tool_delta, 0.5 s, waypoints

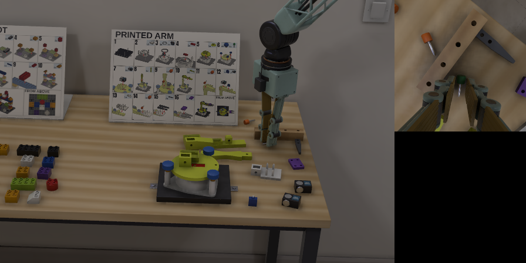R 257 982 1776, 0 100 0, 48 0 -88, 21. Base. Camera 1813, 2 48 88, 100 -4 0

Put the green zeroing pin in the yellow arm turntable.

R500500505500500500479 B500500500
